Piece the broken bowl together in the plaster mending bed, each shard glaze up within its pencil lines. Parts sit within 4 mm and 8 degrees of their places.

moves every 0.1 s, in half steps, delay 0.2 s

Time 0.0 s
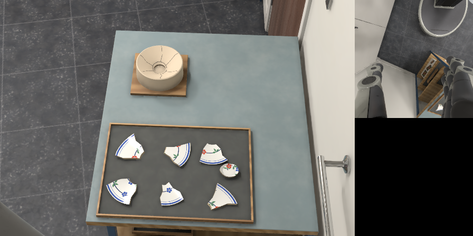C553 R445839358501600500463500593152t500408676i530590678m500590678r470590678e388690372

hold
B500500503
B500500512
B500500523
R500500502 B500500534
R500500502 B500500545
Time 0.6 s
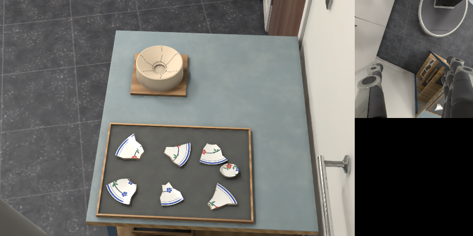C553 R446839363501600500459500591152t500408676i530590678m500590678r470590678e389690375

R500500502 B500500554
B500500561
R500500502 B500500568
B500500573
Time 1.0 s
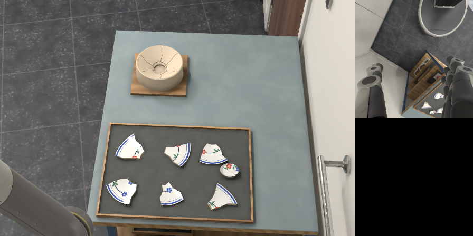C553 R450839383501600500445500584152t500408676i530590678m500590678r470590678e392690386

B500500575
B500500576
B500500576
B500500573
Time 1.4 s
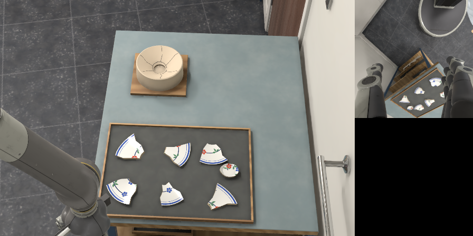C553 R451839413500600500427500569152t500408676i530590678m500590678r470590678e394690402

B500500568
B500500563
B500500556
B500500547
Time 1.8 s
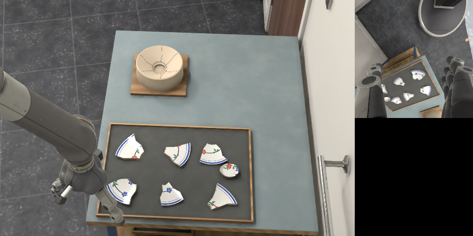C553 R445839440500600500414500552152t500408676i530590678m500590678r470590678e391690417

B500500537
R500500498 B500500526
B500500515
R502500498 B502500508
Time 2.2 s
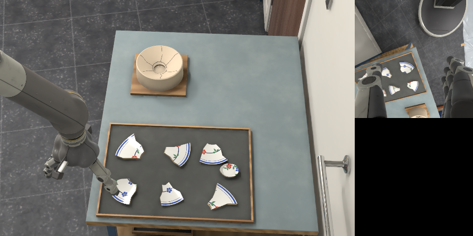C553 R439839454500600500409500541152t500408676i530590678m500590678r470590678e389690426

B508500512
R500500500 B517500524
R499500506 B526501539
B535502552
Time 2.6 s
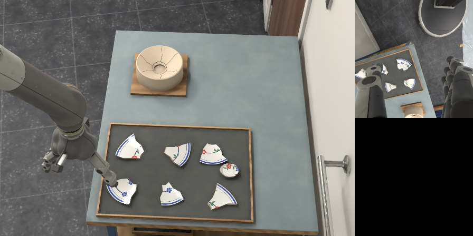C553 R438839462500600501407500537152t500408676i530590678m500590678r470590678e389690432

B542502560
B546503566
B547503570
B547503569
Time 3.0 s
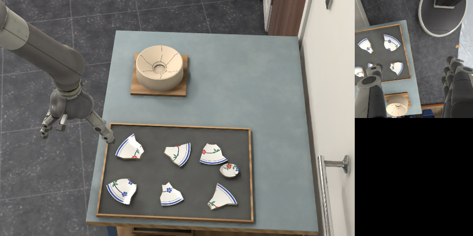C553 R430839500500600501402500519152t500408676i530590678m500590678r470590678e388690460

R498500500 B545503565
R498500500 B540502559
B533502548
B525501537
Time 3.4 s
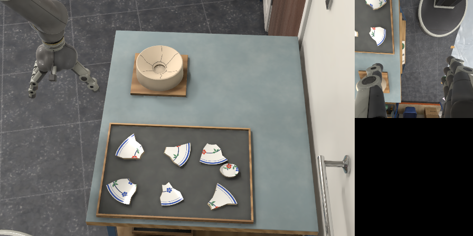C553 R414839539500600500400500499152t500408676i530590678m500590678r470590678e380690491

R502498496 B516501522
hold
R504500496 B502500495
B504500486
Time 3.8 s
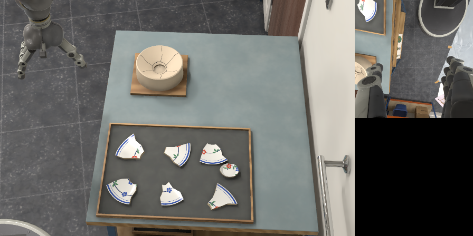C553 R406839552500600500400500492152t500408676i530590678m500590678r470590678e375690502

B509500477
R500500504 B512500468
B515500459
B518500450
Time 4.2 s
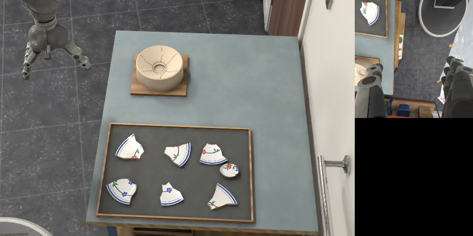C553 R414839549500600500400500500152t500408676i530590678m500590678r470590678e379690502

B520499443
B523499436
B525499432
R500500498 B527498427
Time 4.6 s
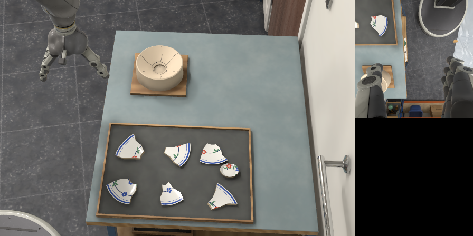C553 R428839543500600500401500515152t500408676i530590678m500590678r470590678e388690502

B528498422
B529498421
R502500500 B530498419
B530498418
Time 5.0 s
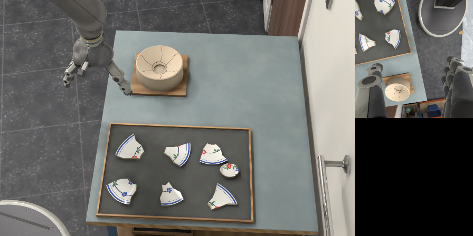C553 R448839531500600500407500537152t500408676i530590678m500590678r470590678e399690500

B530498419
B529498421
B528498424
B527498428
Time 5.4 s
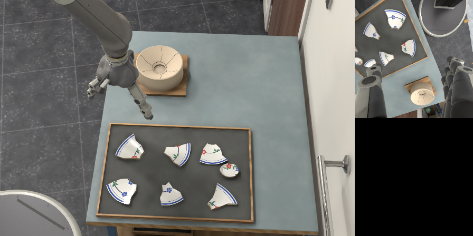C553 R467839510500600500421500561152t500408676i530590678m500590678r470590678e410690495

B525498433
B522498439
R498500500 B520498447
B517499456
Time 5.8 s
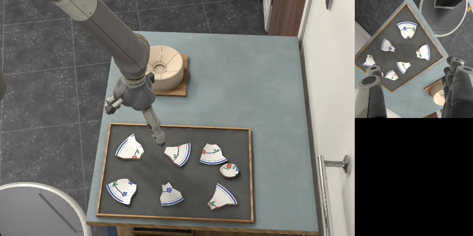C553 R477839492500600500434500576152t500408676i530590678m500590678r470590678e419690488

R500500502 B514499464
B511499471
B508499480
R498500502 B504499490
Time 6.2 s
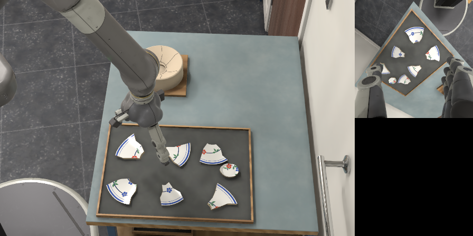C553 R481839483500600500442500582152t500408676i530590678m500590678r470590678e423690484

hold
hold
hold
hold
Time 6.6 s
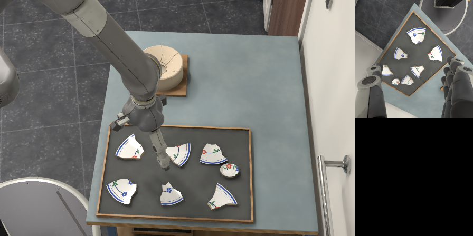C553 R481839482501600500444500583152t500408676i530590678m500590678r470590678e424690483

B500500500
Ri500505498r500505498
Ri500516492r500516492
Ri500522488r500522488
Ri500523486r500523486
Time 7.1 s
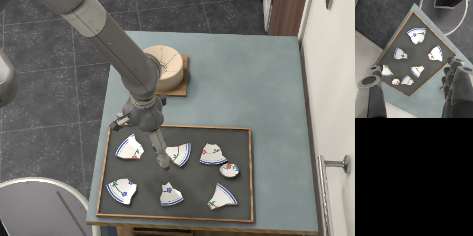C553 R481839482501600500444500583152t500408676i530600674m500590678r470600674e424690484

Ri500516489r500516489
Ri500513490r500513490
Ri500509493r500509493
hold
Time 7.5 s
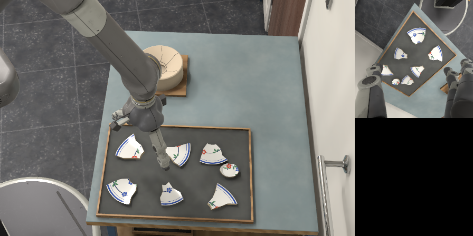C553 R481839482501600500444500583152t500407676i530621660m500590678r470621660e424690484

Rt500503500m500497500
R510498503500506500500t500512500m500489500
R527498505500514500500m500488500
R557496508500530500500t500510499m500489499
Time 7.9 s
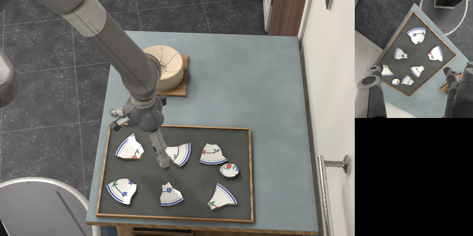C553 R483839482501600500447500585144t500415677i530625657m500582679r470625657e424690484

R587492509500550500500t500508499m500490499
R602496513500564502500t500507500m500489500
R606506517500570500500t500507500m500488500
R604524515498568500500t500507500m500488500
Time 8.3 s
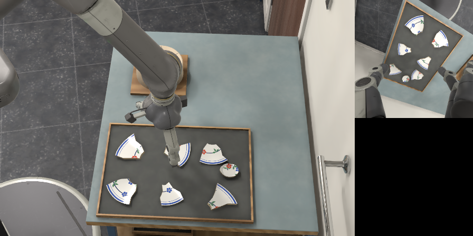C553 R503838484500600500485499599121t500424676i530625657m500569678r470625657e433697488

R596542514498564500500t500507500m500488500
R590564512500558498500t500508500m500488500
R584578511500552496500t500508499m500488500
R576586510500550498500t500509500m500488500
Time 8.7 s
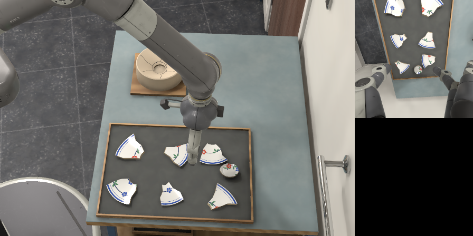C553 R524849487499600500533500594099t500432676i530625657m500554678r470625657e448714494

R573586508500550498500t500509500m500488500
R567584507500542496500t500510500m500488500
R557580508500532496500t500510500m500488500
R539568504500518496500t500510500m500488500
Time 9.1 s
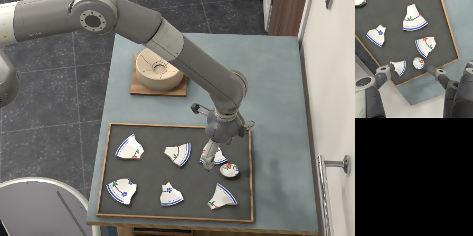C553 R539866489498600500561501579077t500441676i530625657m500542678r470625657e459739499

R520554500500506496500t500510500m500489500
R508534495t500512500m500495500
R501518494500500498500t500512500m500496500
Rt500512500
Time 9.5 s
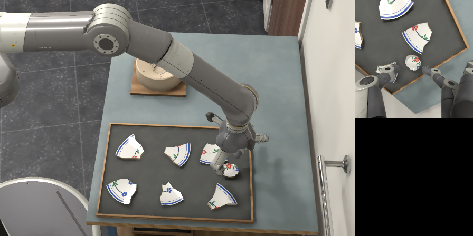C553 R544878489499600500568500573051t500454676i530625657m500529678r470625657e462754499

R500502498t500512500
Rt500504500
Rt500505499i500498501m500491498r500498501
Rt500504500i500499500m500499500r500499500
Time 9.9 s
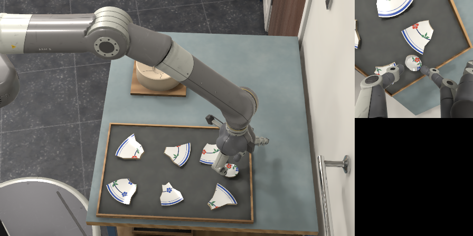C553 R544879489500600500568500573039t500465676i530625657m500527678r470625657e463754499

R498502502t500505499i500499500m500495499r500499500
R498506502t500511497i500495504m500489496r500495504
R498510502t500501500i500501499m500502500r500501499
R500512502498498500500t500501501i500502499m500506502r500502499
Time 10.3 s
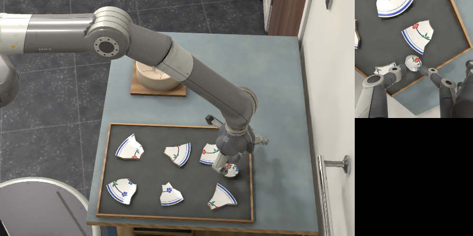C553 R544879489500600500568500573027t500470675i530622658m500521676r470622658e463755499

R500510502
R500510502m500505501
R500508500
R500508500
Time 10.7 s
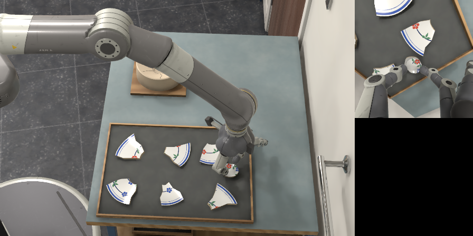C553 R544882489499600499568501574032t500471676i530625657m500526678r470625657e463757499

R498506500
R498506500
R498506500
R498506500
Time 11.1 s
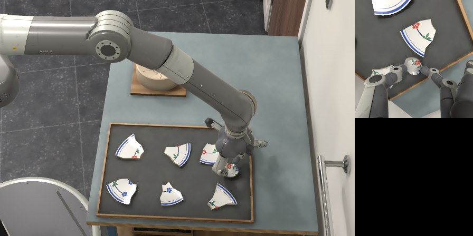C553 R544883489500600499568501574033t500471676i530625657m500527678r470625657e463758499

R498506502
R500508502
R500500500
hold
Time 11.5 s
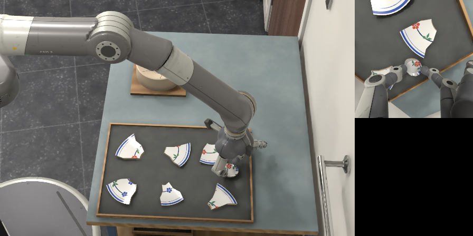C553 R544884490500600499568501574033t500471676i530625657m500527678r470625657e463759499

R500500500
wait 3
R500502500t500503500m500498501
R500504500t500506500m500496501
Rm500495500
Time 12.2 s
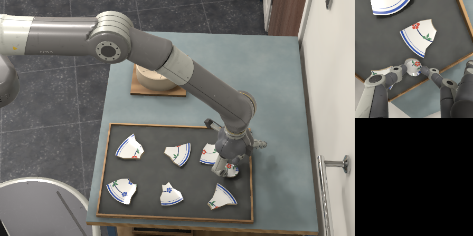C553 R544884489500600499568501574031t500472676i530625657m500527678r470625657e463759499

Rt500506500m500494500
Rt500501500m500494500
hold
Rt500504499m500496499
Rt500507498i500498502m500492497r500498502
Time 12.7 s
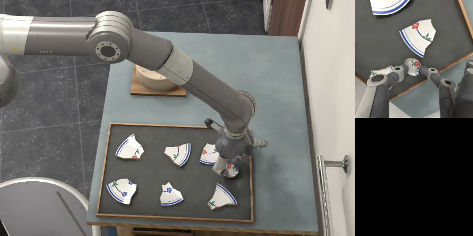C553 R544884490500600499567500574027t500474677i530624657m500524679r470624657e463758499

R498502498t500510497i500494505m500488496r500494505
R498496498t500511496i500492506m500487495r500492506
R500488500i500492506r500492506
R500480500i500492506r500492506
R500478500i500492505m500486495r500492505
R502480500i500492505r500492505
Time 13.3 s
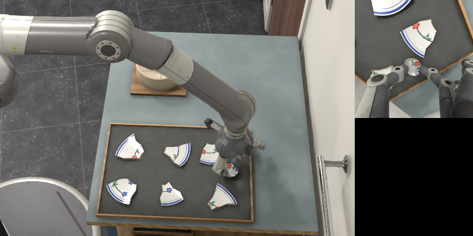C553 R544882489500600499568501574026t500475676i530616664m500525679r470616664e463756499

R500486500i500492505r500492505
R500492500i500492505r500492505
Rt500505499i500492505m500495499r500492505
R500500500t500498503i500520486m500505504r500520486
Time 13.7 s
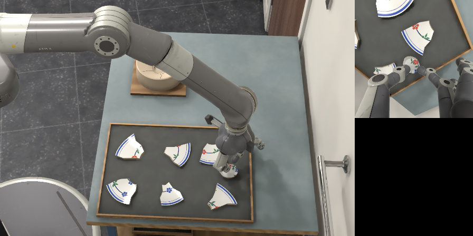C553 R544879489500600499568501574007t500483674i530606670m500513675r470606670e462754500

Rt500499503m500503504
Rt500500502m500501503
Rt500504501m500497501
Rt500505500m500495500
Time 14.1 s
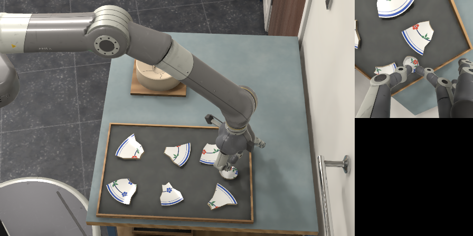C553 R544879489500600499567501574009t500483676i530621660m500515678r470621660e462754500

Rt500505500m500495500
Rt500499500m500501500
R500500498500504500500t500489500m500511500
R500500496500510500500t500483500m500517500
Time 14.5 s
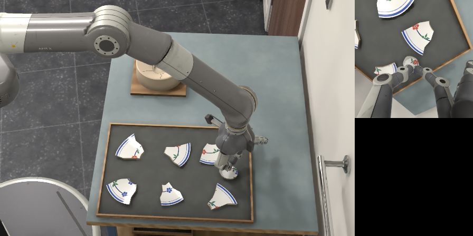C553 R544879489500600499568501574000t500488676i530624657m500510678r470624657e462754500

R499500494500518500500
R501500494500524500500
R502500496500524500500
R502500496500518500500
